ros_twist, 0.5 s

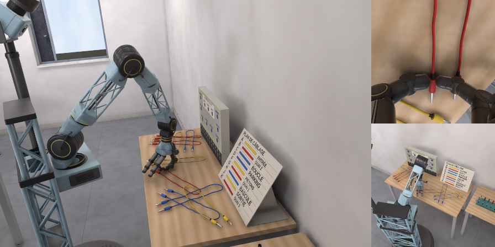R 542 -41 6, -16 -2 -99, -98 -16 16, 7, tips 0 -17 158, 30 123 159, 0 14 160, -30 123 158. Base. Camera -82 -1439 888, 45 81 -37, 86 -51 -7

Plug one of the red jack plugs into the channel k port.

twist: {linear: {x: -0.001, y: 0.005, z: 0.068}, angular: {x: 0.00, y: 0.00, z: 0.00}}
gripper: {position: 0.000}
thumb: {thumb_x: 0.000, thumb_y: 0.006, thumb_z: -0.001}
index: {index_x: 0.000, index_y: -0.011, index_z: 0.009}
middle: {middle_x: 0.000, middle_y: -0.008, middle_z: -0.002}
ring: {ring_x: 0.000, ring_y: -0.010, ring_z: 0.010}
cmd_vel: {linear: {x: 0.000, y: 0.000}, angular: {z: 0.000}}
